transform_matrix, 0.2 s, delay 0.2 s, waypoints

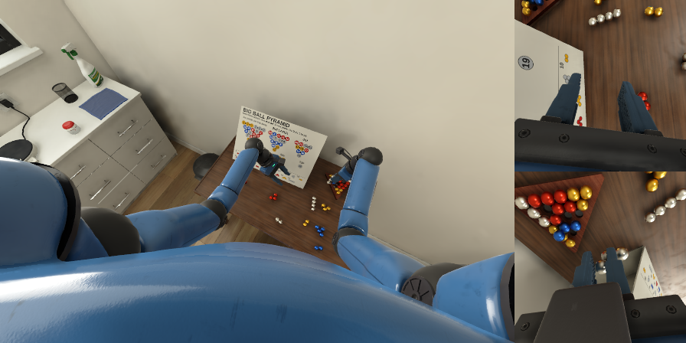R 531 -295 118, 9 18 -98, -80 59 4, 18. L 496 -51 116, -16 -63 -76, -85 48 -22, 49. Base. Head 9 62. Camera 94 10 903, 47 7 -88, 15 -99 0
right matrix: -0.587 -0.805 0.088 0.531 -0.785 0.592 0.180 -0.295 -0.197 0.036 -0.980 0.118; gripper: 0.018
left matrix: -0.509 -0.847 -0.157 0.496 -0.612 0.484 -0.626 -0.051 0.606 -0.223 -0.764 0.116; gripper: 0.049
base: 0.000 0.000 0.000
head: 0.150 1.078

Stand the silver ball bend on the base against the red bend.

right matrix: -0.681 -0.727 -0.089 0.557 -0.720 0.687 -0.100 -0.340 0.133 -0.004 -0.991 0.087; gripper: 0.000
left matrix: -0.508 -0.847 -0.157 0.496 -0.612 0.483 -0.626 -0.051 0.606 -0.222 -0.763 0.116
